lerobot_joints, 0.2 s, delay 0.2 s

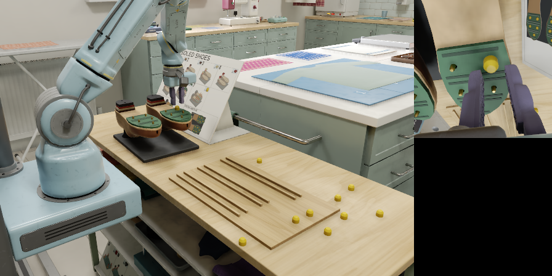R joints 10 39 51 113 -55 56 -43, 474 201 906, 0 0 -100, 100 1 0, 21. Torso joints 480. Base. Camera -160 -842 1258, 55 75 -37, 80 -59 -1
{"j1.pos": 10.4, "j2.pos": 38.6, "j3.pos": 50.6, "j4.pos": 113.0, "j5.pos": -55.2, "j6.pos": 55.7, "j7.pos": -42.6, "grip.pos": 30, "t1.pos": 480.3, "forward.pos": 0.0, "left.pos": 0.0, "turn_left.pos": 0.0}

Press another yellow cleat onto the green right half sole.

{"j1.pos": 19.6, "j2.pos": 36.9, "j3.pos": 52.0, "j4.pos": 112.9, "j5.pos": -53.8, "j6.pos": 57.4, "j7.pos": -52.5, "grip.pos": 29, "t1.pos": 479.8, "forward.pos": 0.0, "left.pos": 0.1, "turn_left.pos": 0.0}
